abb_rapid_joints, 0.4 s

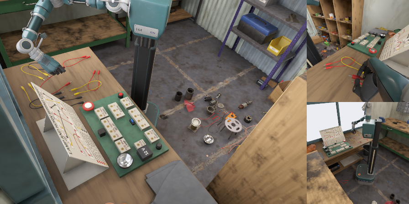R joints 31 88 -60 84 138 -78 -74, 308 -404 882, -47 25 -85, 47 88 0, 1, tips 18 34 106, 19 56 108, 6 45 65, -10 43 58, -22 41 52. Torso joints 722. Base. Camera 1211 182 1791, -67 -3 -74, -19 97 14
MoveAbsJ [30.6,87.6,-60.4,83.9,138.4,-78.1,-73.5], vmax, fine, tool0;
g_MoveTo 1.1;
Set_thumb [17.5,34.4,106.0];
Set_index [18.5,56.3,108.0];
Set_middle [6.4,44.6,65.1];
Set_ring [-10.2,42.5,58.1];
Set_little [-22.0,40.7,52.4];
Set_torso [721.6];
Set_base [0.0,0.0,0.0];

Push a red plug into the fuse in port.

g_MoveTo 0.1;
Set_thumb [17.7,36.6,104.8];
Set_index [19.1,53.1,106.4];
Set_middle [6.4,44.7,65.3];
Set_ring [-10.3,42.6,58.2];
Set_little [-20.9,41.0,52.2];
